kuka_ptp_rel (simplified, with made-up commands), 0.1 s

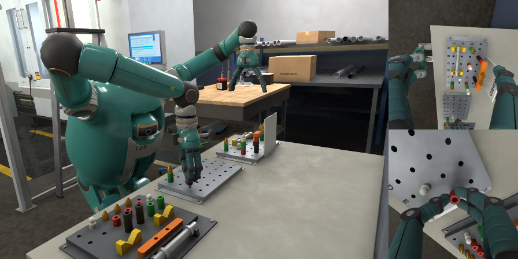R joints 138 67 -114 113 109 -67 94, 469 -174 44, 1 -3 -100, 86 -51 2, 7, tips 0 -13 145, 12 10 146, -12 12 147. L joints 137 97 -86 109 -63 104 43, 417 333 226, 0 0 -100, 100 -1 0, 126, tips 0 75 145, 12 -74 147, -12 -74 147. Torso joints 406. Base. Camera 908 -757 390, -56 78 -27, 82 57 -4

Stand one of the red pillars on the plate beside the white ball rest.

R: PTP_REL {A1 -0.30, A2 -0.12, A3 -0.06, A4 0.03, A5 -0.30, A6 0.28, A7 0.15}
R: GRIP(0.0)
